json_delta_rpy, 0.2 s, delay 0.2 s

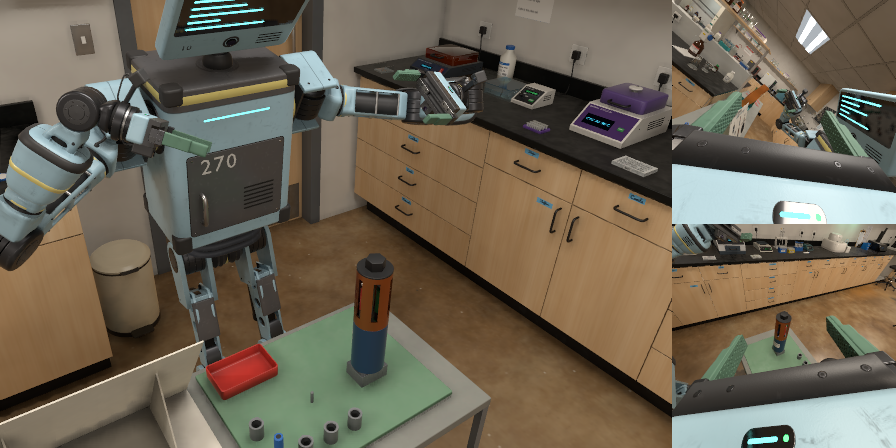R 355 -198 565, 52 79 -33, 84 -42 34, 110. L 423 249 602, 13 -97 22, -85 0 52, 110. Base. Camera 1243 -558 978, -68 51 -52, 58 81 3

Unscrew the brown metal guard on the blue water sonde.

{"left": {"position": {"x": 18.4, "y": -41.4, "z": -37.2}, "rotation": {"roll": 8.6, "pitch": -1.6, "yaw": -4.9}}}
